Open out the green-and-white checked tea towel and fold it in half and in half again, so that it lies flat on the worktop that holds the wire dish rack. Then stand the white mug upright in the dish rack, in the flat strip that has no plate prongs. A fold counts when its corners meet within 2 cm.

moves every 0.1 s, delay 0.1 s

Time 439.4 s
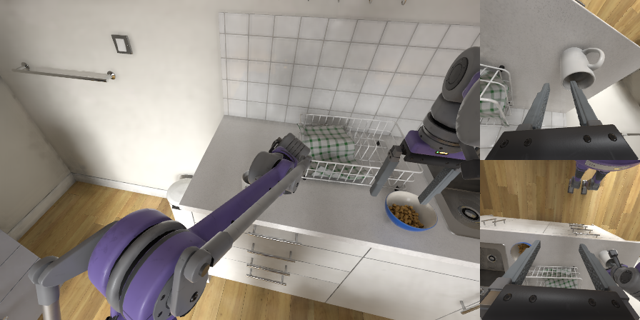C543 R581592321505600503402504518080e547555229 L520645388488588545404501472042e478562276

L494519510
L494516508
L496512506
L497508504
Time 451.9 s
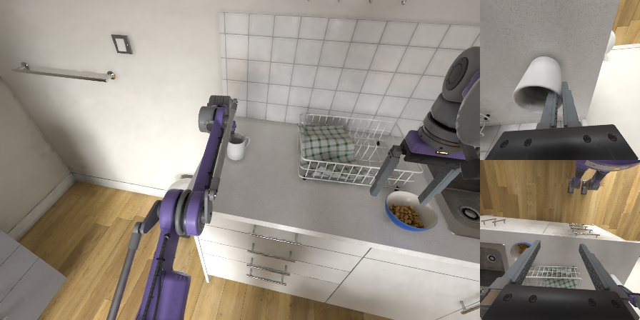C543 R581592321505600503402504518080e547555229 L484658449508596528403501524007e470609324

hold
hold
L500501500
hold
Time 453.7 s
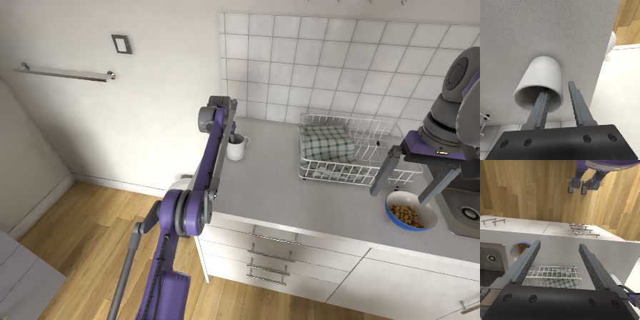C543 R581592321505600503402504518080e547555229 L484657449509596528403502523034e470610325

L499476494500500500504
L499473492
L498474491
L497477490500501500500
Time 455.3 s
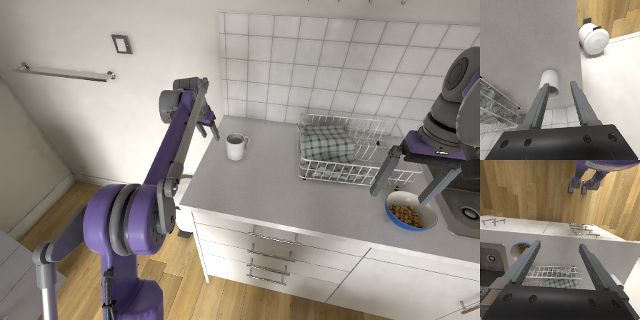C543 R581592321504600503402504518080e547555230 L470629423515594530408502539042e462570295

L472493467501505499505
L470493465501505499500
L468493464501505499500
L466494462501505500500
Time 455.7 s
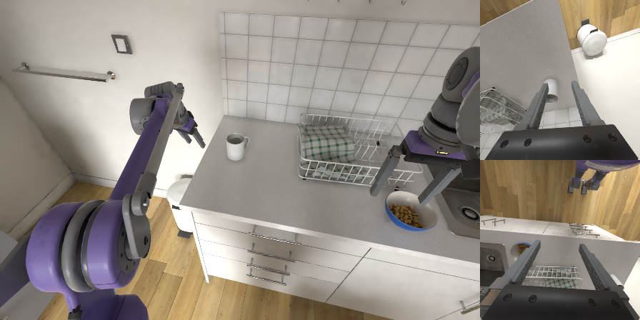C543 R581592321504600503402504518080e547555230 L459626410518593531411502546047e458562281

L465496461501504500500
L467497463501504500500
L471498467500504500503
L477499474500503500500
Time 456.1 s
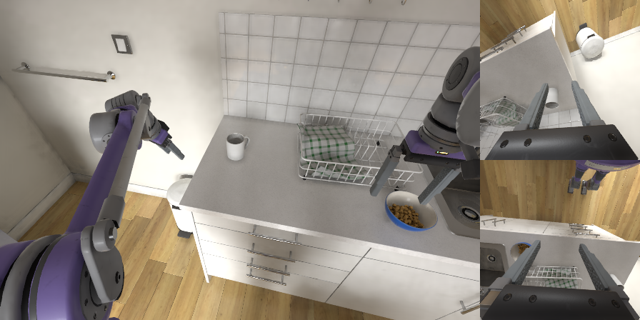C543 R581592321504600503402504518080e547555230 L443623391521592532415501553047e458557267

L484501482500502500500
L492501491
L497500497
hold
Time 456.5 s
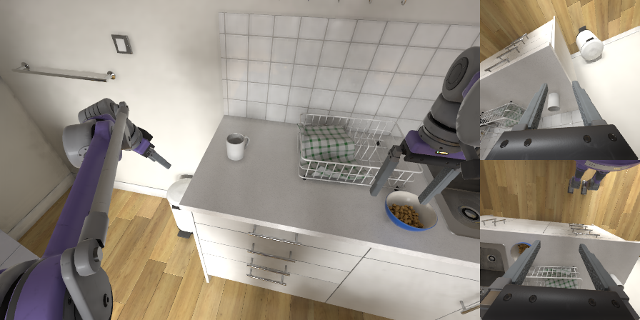C543 R581592321504600503402504518080e547555230 L436623383522592532417501556050e458556261

hold
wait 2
R498501511502500500500
R495503524505500499500
R491504538508499498500
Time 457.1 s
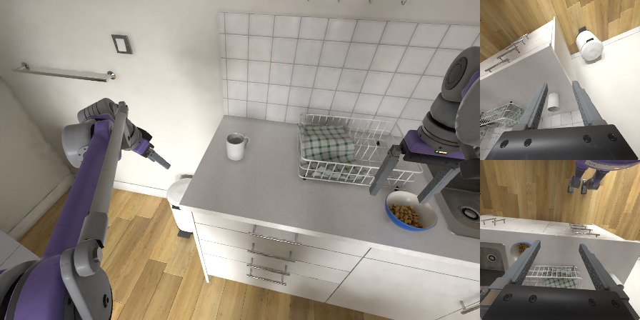C543 R581592321505600504402504518080e547555230 L436623383522592531417501556050e458556261

R488505547510499498496
R486508553511499498500
R485510556512499498500
R486510555513499498500
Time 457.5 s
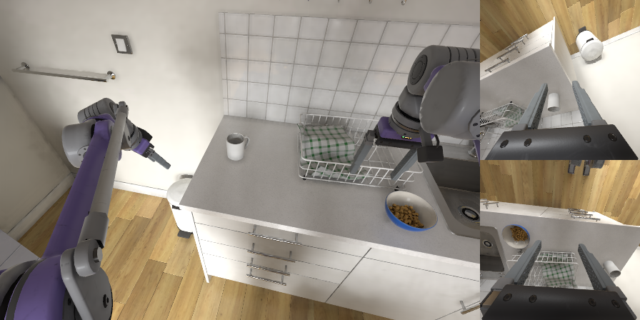C543 R577594338507599516402504517076e549555237 L436623383522592531417501556050e458556261

R488509553514499498496
R490508551514499498500
R491509550513498498500
R492510549513499497500
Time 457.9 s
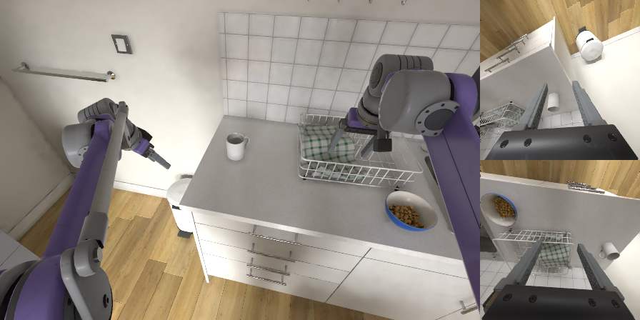C543 R570599364510593536401504516072e550557246 L436623383522592531417501556050e458556261

R492511548513499497497
R492510546513499498500
R492509544513499498500
R494510543513499497500
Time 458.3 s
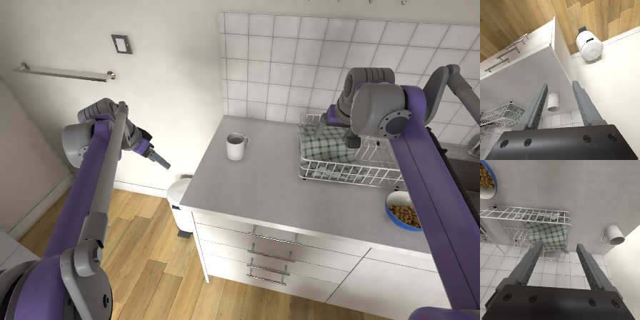C543 R566605385512584553401504515069e550559254 L436623383522592531417501556050e458556261

R495512543513499497497
R496513541512499498507
R498514538510499499500
R498514536507499499500
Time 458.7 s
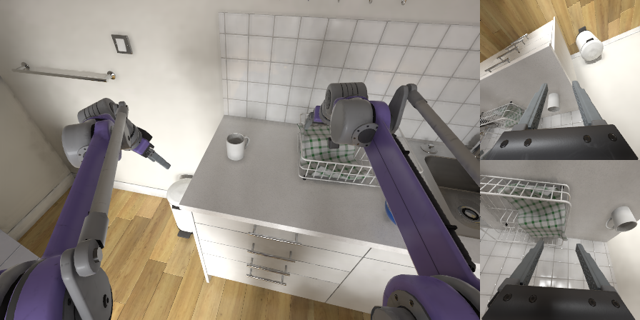C543 R564609401514574566401505515066e550562262 L436623383522592531417501556050e458556261

R498515535504499499500
R499516534503500500500
R499517533503500500500
R500518531503500499500
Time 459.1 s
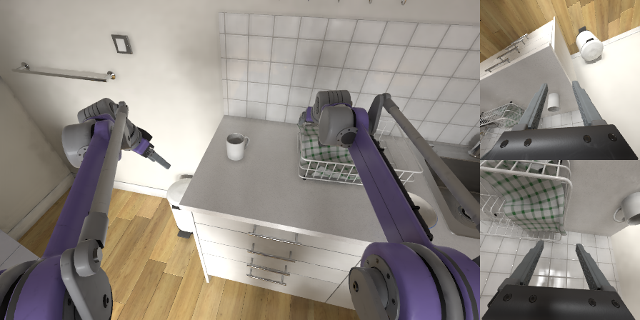C543 R563617419514567573401505514066e550569274 L436623383522592531417501556050e458556261

R500518529503500499500
R500519529503500500500
R500520528503500500500
R502519525
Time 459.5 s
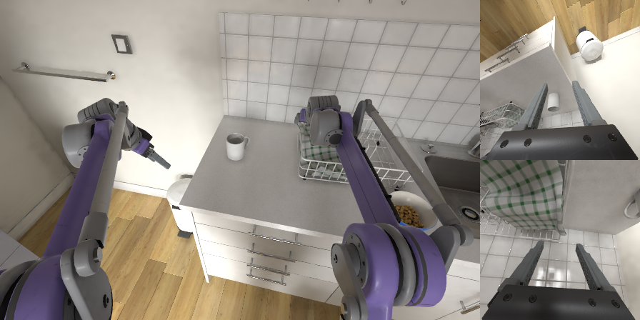C543 R563625432514564576401505515066e550577285 L436623383522592531417501556050e458556261

R502517521502500500500
R502513516
R501509510501500499500
R500504505
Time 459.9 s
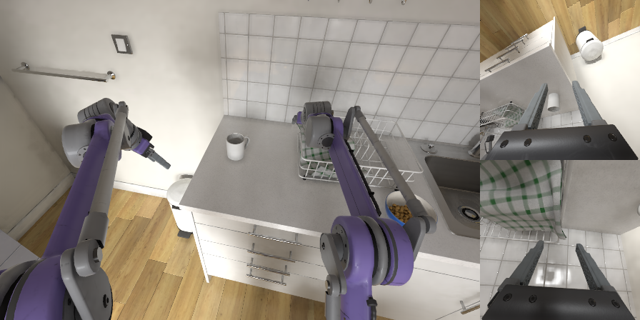C543 R563633442514562577401505515066e551586293 L436623383522592531417501556050e458556261

hold
hold
hold
R501501502
R501503504500500500503
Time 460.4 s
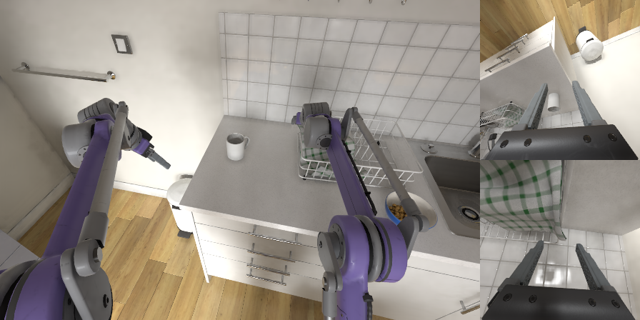C543 R563634443515561578401505515066e550588295 L436623383522592531417501556050e458556261

R502506507
R502509509500500500496
R502510509
R502510509500500501492
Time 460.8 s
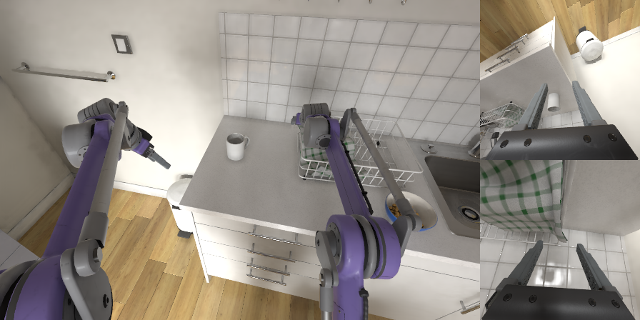C543 R564636446515561578401505515069e551592297 L436623383522592531417501556050e458556261

R503510510
R503509510
R502507507
R501504504
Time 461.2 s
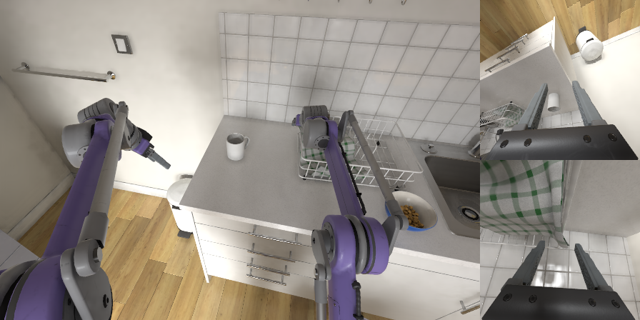C543 R565640450514562577401505515061e551598302 L436623383522592531417501556050e458556261

R500502502
R500500501501500499503
R500500500
R500500500500500500500
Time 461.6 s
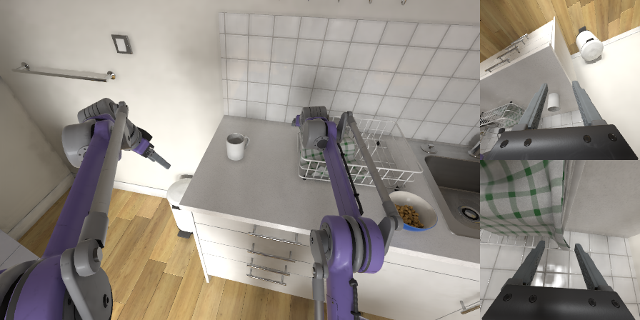C543 R565641451515561578401505515061e551600303 L436623383522592531417501556050e458556261

R500500500500500501496
R500500500500500500500
hold
hold
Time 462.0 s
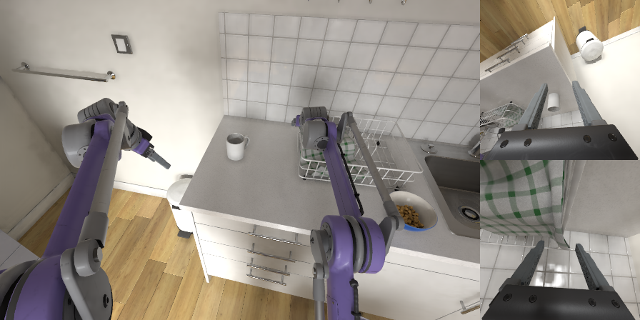C543 R565641451515561578401505515060e551600302 L436623383522592531417501556050e458556261

hold
R500500500500500500488
hold
hold
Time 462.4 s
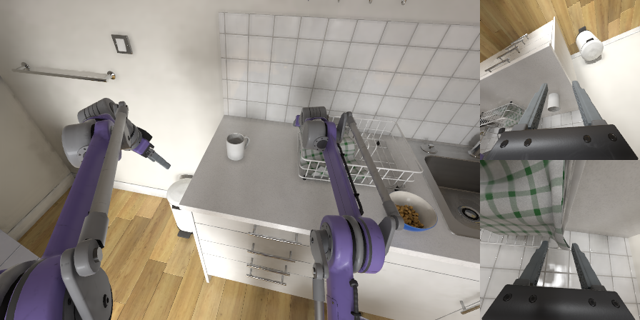C543 R565641451515561578401505515048e551600302 L436623383522592531417501556050e458556261

hold
R500500500500500500488
hold
hold
hold
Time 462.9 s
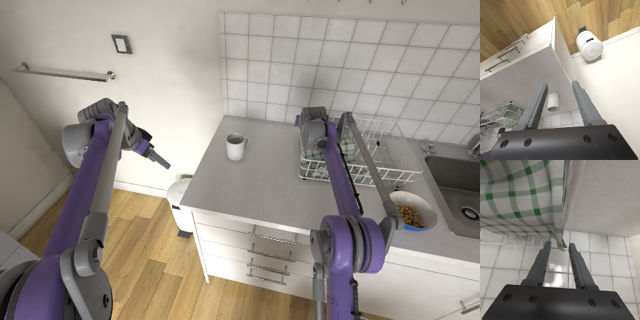C543 R565641451515561578401505515036e551600302 L436623383522592531417501556050e458556261

R500500500500500500488
hold
hold
hold
R500500500500500500488
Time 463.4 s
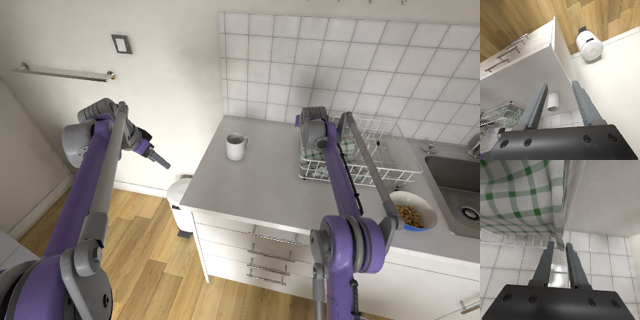C543 R565641451515561578401505515024e551600302 L436623383522592531417501556050e458556261

hold
hold
hold
R500500500500500500494
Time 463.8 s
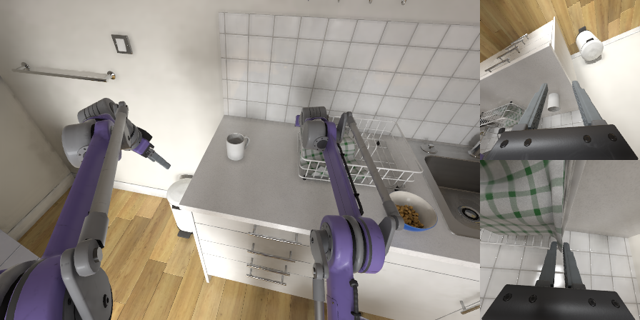C543 R565641451515561578401505515012e551600302 L436623383522592531417501556050e458556261

R500500500500500500494
hold
hold
hold
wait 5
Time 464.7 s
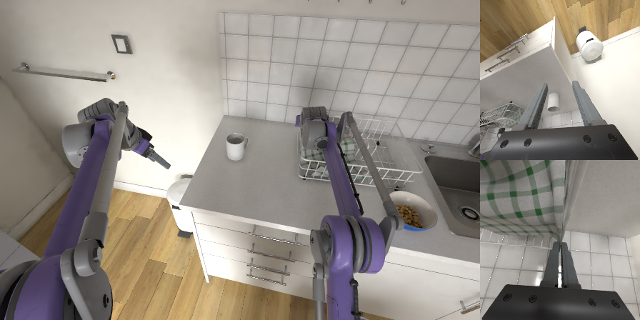C543 R565641451515561578401506515004e551600302 L436623383522592531417501556050e458556261

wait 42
R499496499
R500490498
R502484497502499500500
R504480495503499500500
R506477493
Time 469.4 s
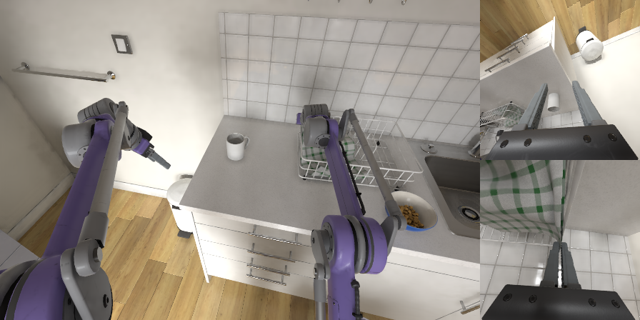C543 R566638450515560579401505514004e552598301 L436623383522592531417501556050e458556261

R506473492502500500500
R506471492503499500500
R506470491503499499500
R506469490504500499500
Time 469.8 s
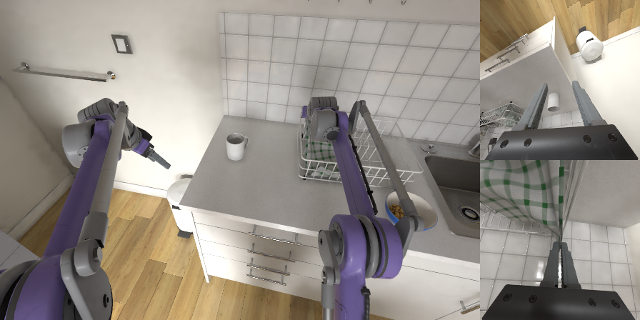C543 R568627447514557581401505514004e553591297 L436623383522592531417501556050e458556261

R506468489504500500500
R507467487504500500500
R507466485505500499500
R507466484505501499500 L500500500
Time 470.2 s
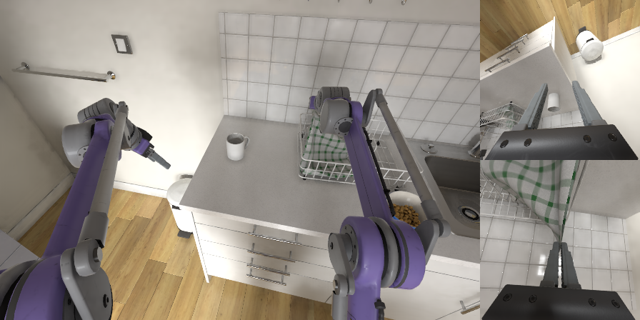C543 R571613442514553584401505514004e553583291 L436623383522592531417501556050e458556261

R507465483505501499500
R508464482505500499500
R508462480505500499500
R506462480505501500500
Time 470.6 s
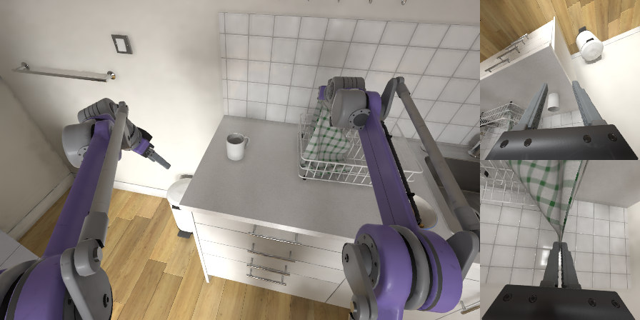C543 R574598435515546587401505515004e554574281 L436623383522592531417501556050e458556261

R503462480505501499500
R501462480505500499500
R500463480505500499500
R499462481504500500500
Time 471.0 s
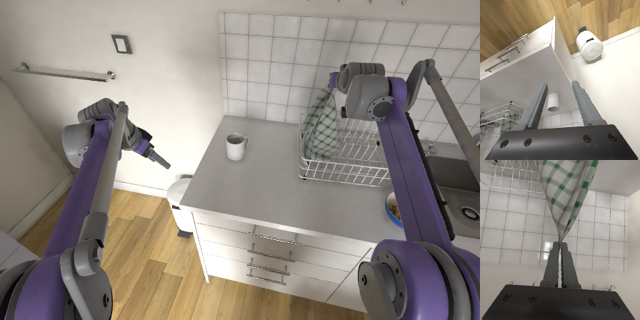C543 R576581427516540590401505516004e553568272 L436623383522592531417501556050e458556261

R497460481503500500500
R496458482503500499500
R495457482503500499500
R495455482503499500500
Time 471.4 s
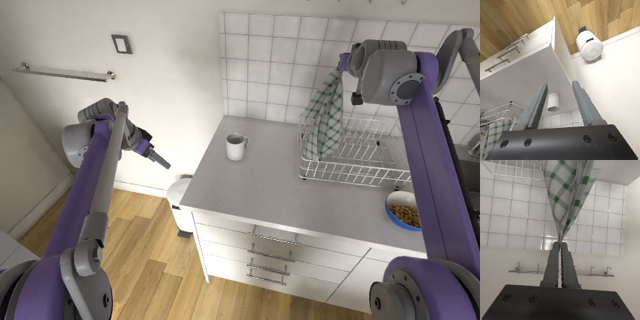C543 R575564418517535592401505516004e552564265 L436623383522592531417501556050e458556261

R494455482503499500500
R495459481503500500500
R495463481503500499500
R495468479503499499500
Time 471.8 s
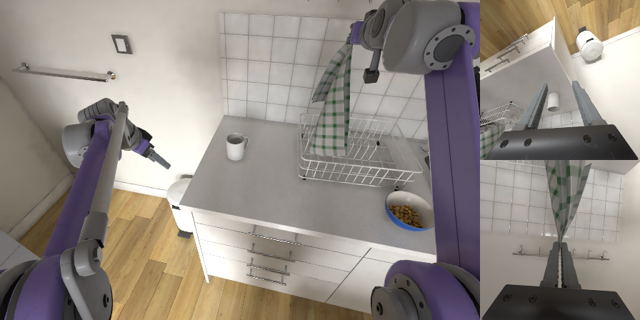C543 R573546410516532593401504515004e552563265 L436623383522592531417501556050e458556261

R495475478503499500500
R495484477
R493492477501499500500
R489498477500497500500
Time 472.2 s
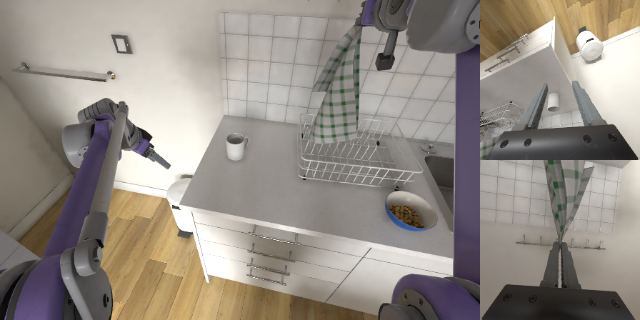C543 R571535402515529595401504515004e551561259 L436623383522592531417501556050e458556261

R486501477498496500500
R482502476497496500500
R479502477497497500500
R475503478497497500500
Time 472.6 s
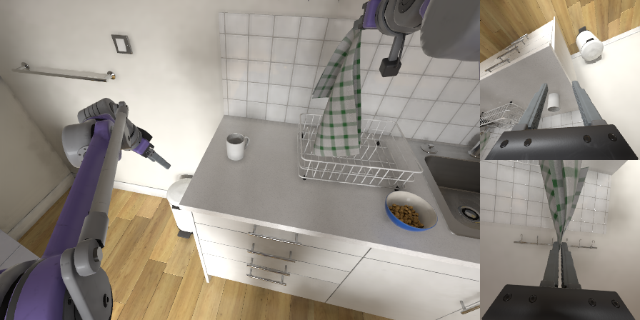C543 R565535391511531595401504510004e549557247 L436623383522592531417501556050e458556261

R473503479497496500500
R474504480497496500500
R477504482497497500500
R482504486498498500500
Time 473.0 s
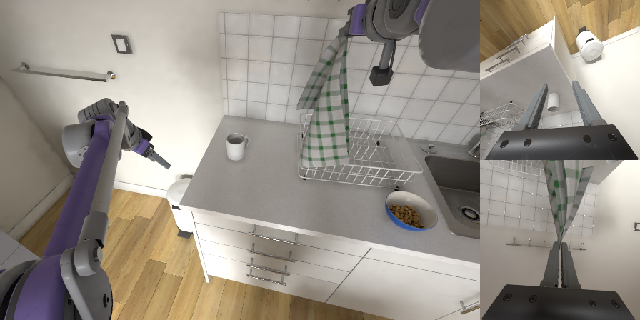C543 R555536381506535594400505505004e548555237 L436623383522592531417501556050e458556261

R487503490
R493502495499499501500
hold
hold
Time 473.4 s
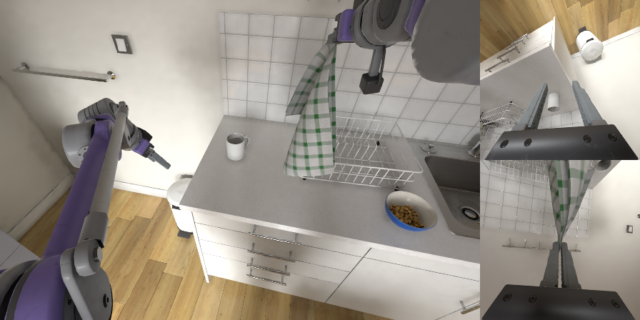C543 R549537377504537593400504503004e548555232 L436623383522592531417501556050e458556261

hold
hold
hold
hold
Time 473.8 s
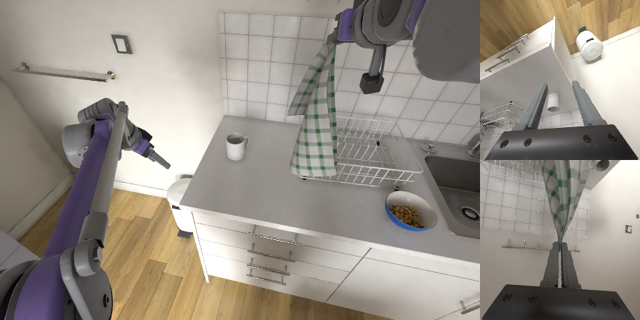C543 R549537377504537593400504502004e548555233 L436623383522592531417501556050e458556261

hold
hold
hold
hold
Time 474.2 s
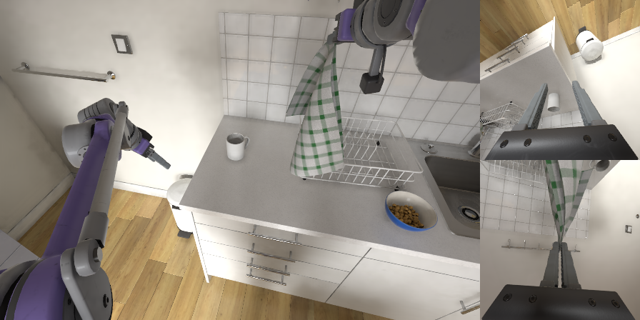C543 R549537377504537593400504502004e548555233 L436623383522592531417501556050e458556261

hold
hold
hold
hold
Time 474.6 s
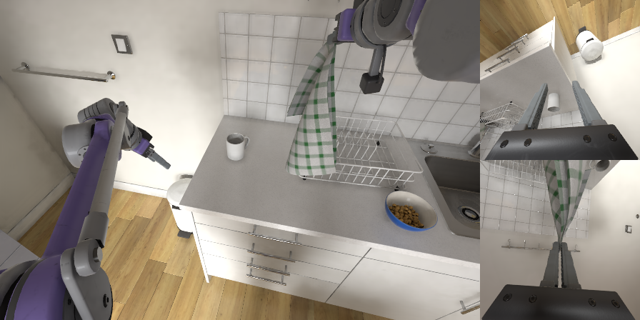C543 R549537377504537593400504502004e548555233 L436623383522592531417501556050e458556261

hold
hold
hold
hold
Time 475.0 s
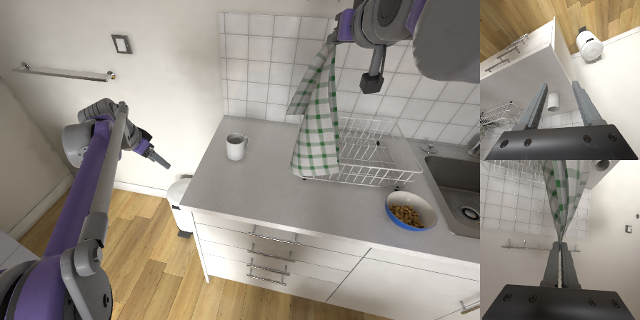C543 R549537377504537593400504502004e548555233 L436623383522592531417501556050e458556261

hold
hold
hold
hold
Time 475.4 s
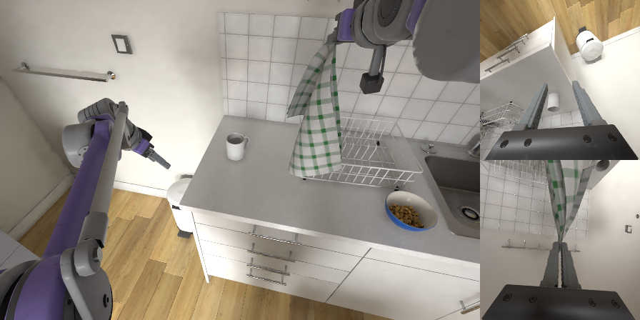C543 R549537377504537593400504502004e548555233 L436623383522592531417501556050e458556261

hold
hold
hold
hold
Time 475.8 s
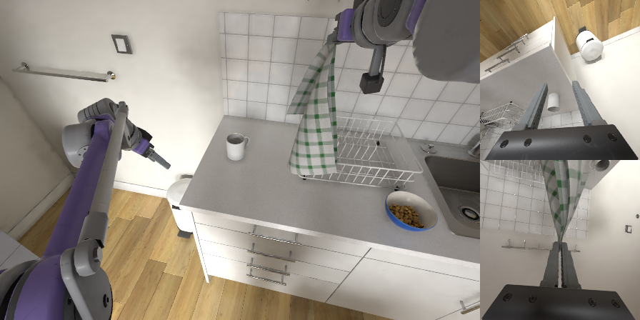C543 R549537377504537593400504502004e548555233 L436623383522592531417501556050e458556261

hold
hold
hold
hold
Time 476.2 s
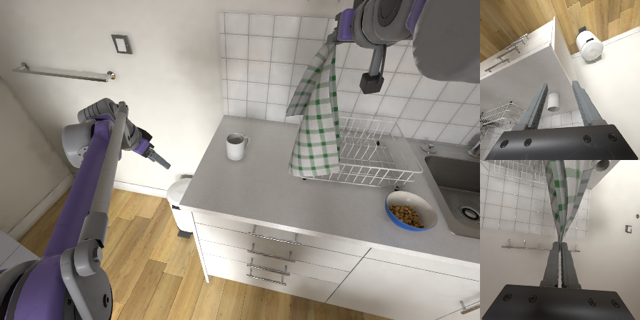C543 R549537377504537593400504502004e548555233 L436623383522592531417501556050e458556261

hold
hold
hold
hold
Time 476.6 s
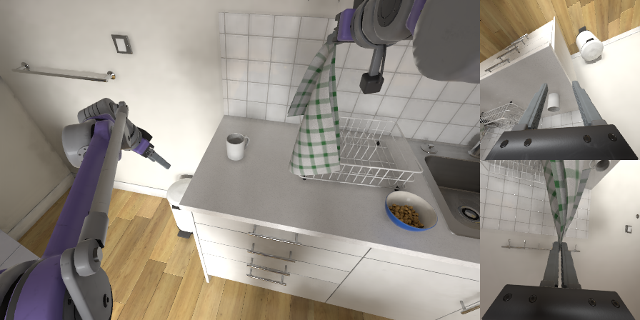C543 R549537377504537593400504502004e548555233 L436623383522592531417501556050e458556261

hold
hold
hold
hold
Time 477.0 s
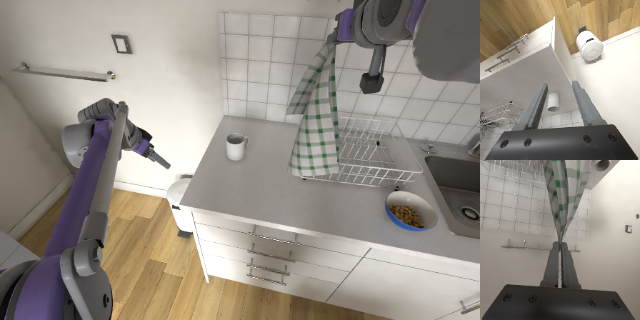C543 R549537377504537593400504502004e548555233 L436623383522592531417501556050e458556261

hold
hold
hold
hold
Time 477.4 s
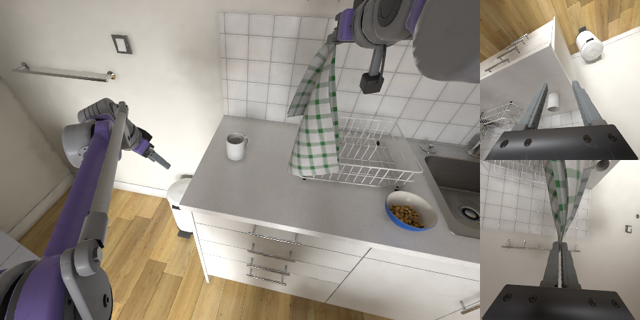C543 R549537377504537593400504502004e548555233 L436623383522592531417501556050e458556261

hold
hold
hold
hold
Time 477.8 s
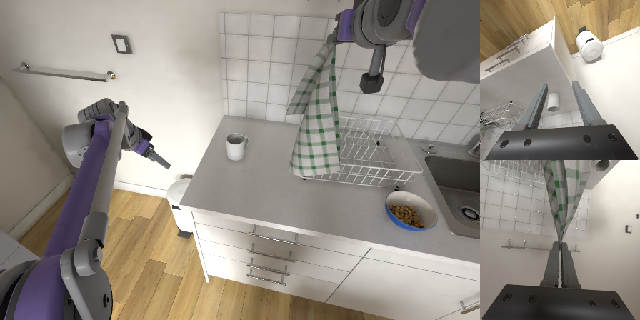C543 R549537377504537593400504502004e548555233 L436623383522592531417501556050e458556261

hold
hold
hold
hold
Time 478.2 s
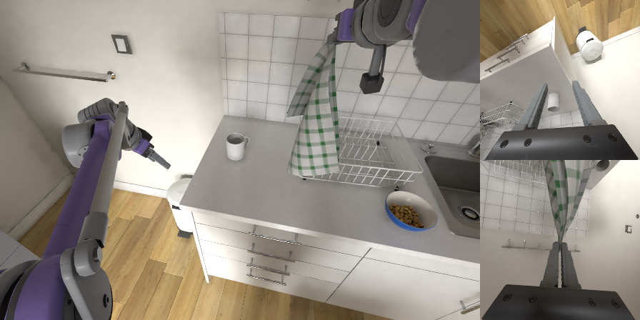C543 R549537377504537593400504502004e548555233 L436623383522592531417501556050e458556261

hold
hold
hold
hold
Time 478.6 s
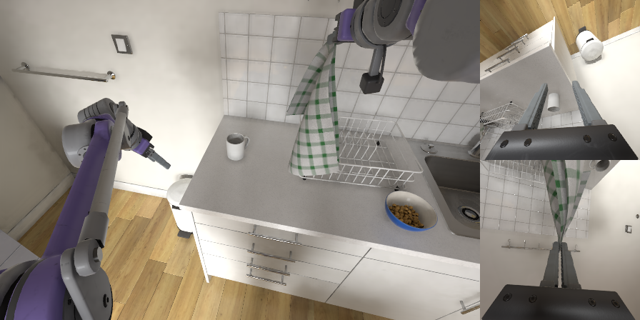C543 R549537377504537593400504502004e548555233 L436623383522592531417501556050e458556261

L506499499502501498503
L512497498505502495496
L518494497507502493500
L523493496508503492491
